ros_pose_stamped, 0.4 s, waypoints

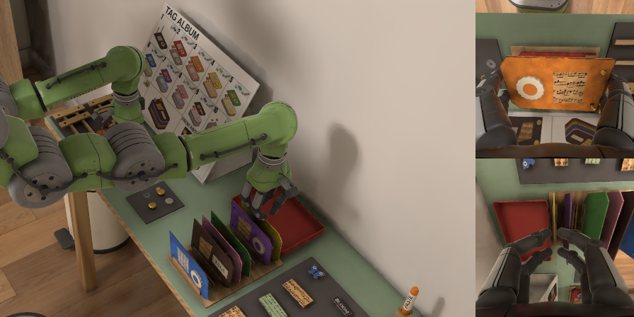R 641 -232 124, 0 0 -100, -100 -7 0, 8, tips 19 -12 146, 18 12 147, -18 12 146, -18 -12 146. L 491 160 51, -3 -2 -100, -6 100 -2, 126, tips 18 82 141, 18 -83 141, -18 -82 142, -18 83 141. Base. Camera -11 -1001 1239, 43 58 -70, 84 -53 8
right_pose: {position: {x: 0.6407, y: -0.2319, z: 0.1240}, orientation: {x: 0.731, y: -0.682, z: -0.001, w: 0.001}}
right_gripper: {position: 0.0078}
right_thumb: {thumb_x: 0.0185, thumb_y: -0.0122, thumb_z: 0.1463}
right_index: {index_x: 0.0184, index_y: 0.0116, index_z: 0.1468}
right_middle: {middle_x: -0.0184, middle_y: 0.0115, middle_z: 0.1463}
right_ring: {ring_x: -0.0184, ring_y: -0.0119, ring_z: 0.1462}
left_pose: {position: {x: 0.4907, y: 0.1602, z: 0.0507}, orientation: {x: 0.028, y: -0.999, z: 0.010, w: 0.017}}
left_gripper: {position: 0.1261}
left_thumb: {thumb_x: 0.0184, thumb_y: 0.0821, thumb_z: 0.1414}
left_index: {index_x: 0.0184, index_y: -0.0830, index_z: 0.1407}
left_middle: {middle_x: -0.0184, middle_y: -0.0822, middle_z: 0.1415}
left_ring: {ring_x: -0.0184, ring_y: 0.0826, ring_z: 0.1411}
base: {forward: 0.0000, left: 0.0000, turn_left: 0.000}

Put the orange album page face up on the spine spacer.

right_pose: {position: {x: 0.6410, y: -0.2320, z: 0.1237}, orientation: {x: 0.731, y: -0.682, z: -0.001, w: 0.001}}
right_thumb: {thumb_x: 0.0185, thumb_y: -0.0114, thumb_z: 0.1463}
right_index: {index_x: 0.0184, index_y: 0.0108, index_z: 0.1467}
right_middle: {middle_x: -0.0184, middle_y: 0.0110, middle_z: 0.1463}
right_ring: {ring_x: -0.0184, ring_y: -0.0114, ring_z: 0.1462}
left_pose: {position: {x: 0.4902, y: 0.1598, z: 0.0483}, orientation: {x: 0.028, y: -0.999, z: 0.010, w: 0.017}}
left_thumb: {thumb_x: 0.0184, thumb_y: 0.0789, thumb_z: 0.1433}
left_index: {index_x: 0.0184, index_y: -0.0789, index_z: 0.1428}
left_middle: {middle_x: -0.0184, middle_y: -0.0744, middle_z: 0.1454}
left_ring: {ring_x: -0.0184, ring_y: 0.0737, ring_z: 0.1448}
base: {forward: 0.0002, left: -0.0002, turn_left: 0.000}
